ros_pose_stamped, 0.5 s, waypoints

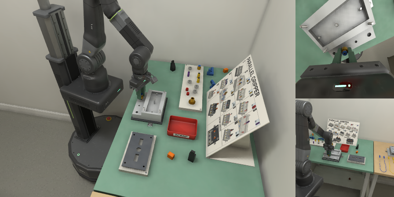R 387 -46 63, 0 0 -100, -20 -98 0, 20. Base. Camera 773 -735 774, -33 65 -68, 89 45 -1
pose: {position: {x: 0.3874, y: -0.0457, z: 0.0630}, orientation: {x: -0.995, y: 0.101, z: 0.000, w: 0.000}}
gripper: {position: 0.0203}
base: {forward: 0.0000, left: 0.0000, turn_left: 0.000}

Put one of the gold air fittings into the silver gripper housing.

pose: {position: {x: 0.3870, y: -0.0441, z: 0.0602}, orientation: {x: -0.995, y: 0.101, z: 0.000, w: 0.000}}
gripper: {position: 0.0001}
